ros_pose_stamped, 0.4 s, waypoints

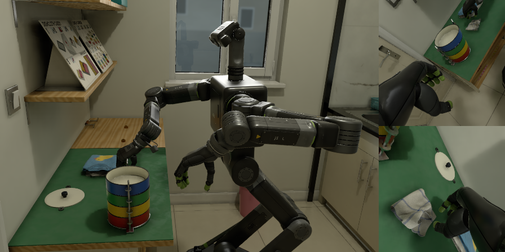R 462 -49 57, 9 -24 -97, 94 34 0, 13, tips 15 27 124, 15 66 125, 6 44 75, -10 40 66, -22 39 60. L 226 435 245, 1 0 -100, -87 50 -1, 50, tips 15 -15 125, 21 -79 126, 4 -80 125, -13 -79 122, -27 -82 109. Base. Camera 371 1274 700, -13 -94 -31, -99 13 3
right_pose: {position: {x: 0.4621, y: -0.0494, z: 0.0566}, orientation: {x: 0.568, y: 0.812, z: -0.073, w: 0.108}}
right_gripper: {position: 0.0125}
right_thumb: {thumb_x: 0.0148, thumb_y: 0.0273, thumb_z: 0.1244}
right_index: {index_x: 0.0153, index_y: 0.0660, index_z: 0.1254}
right_middle: {middle_x: 0.0061, middle_y: 0.0436, middle_z: 0.0746}
right_ring: {ring_x: -0.0098, ring_y: 0.0401, ring_z: 0.0660}
right_little: {little_x: -0.0215, little_y: 0.0386, little_z: 0.0596}
left_pose: {position: {x: 0.2263, y: 0.4349, z: 0.2450}, orientation: {x: -0.501, y: 0.865, z: -0.004, w: 0.002}}
left_gripper: {position: 0.0497}
left_thumb: {thumb_x: 0.0149, thumb_y: -0.0147, thumb_z: 0.1245}
left_index: {index_x: 0.0209, index_y: -0.0793, index_z: 0.1257}
left_middle: {middle_x: 0.0038, middle_y: -0.0796, middle_z: 0.1254}
left_ring: {ring_x: -0.0127, ring_y: -0.0793, ring_z: 0.1219}
left_little: {little_x: -0.0273, little_y: -0.0821, little_z: 0.1091}
base: {forward: 0.0000, left: 0.0000, turn_left: 0.000}

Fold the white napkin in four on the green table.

right_pose: {position: {x: 0.4691, y: -0.0466, z: 0.0197}, orientation: {x: 0.640, y: 0.761, z: -0.069, w: 0.081}}
right_gripper: {position: 0.0122}
right_thumb: {thumb_x: 0.0155, thumb_y: 0.0269, thumb_z: 0.1244}
right_index: {index_x: 0.0152, index_y: 0.0662, index_z: 0.1255}
right_middle: {middle_x: 0.0061, middle_y: 0.0435, middle_z: 0.0742}
right_ring: {ring_x: -0.0105, ring_y: 0.0402, ring_z: 0.0657}
right_little: {little_x: -0.0213, little_y: 0.0389, little_z: 0.0590}
left_pose: {position: {x: 0.2264, y: 0.4350, z: 0.2450}, orientation: {x: -0.501, y: 0.865, z: -0.004, w: 0.002}}
left_gripper: {position: 0.0499}
left_thumb: {thumb_x: 0.0150, thumb_y: -0.0145, thumb_z: 0.1245}
left_index: {index_x: 0.0209, index_y: -0.0791, index_z: 0.1257}
left_middle: {middle_x: 0.0038, middle_y: -0.0793, middle_z: 0.1253}
left_ring: {ring_x: -0.0127, ring_y: -0.0795, ring_z: 0.1219}
left_little: {little_x: -0.0272, little_y: -0.0813, little_z: 0.1090}
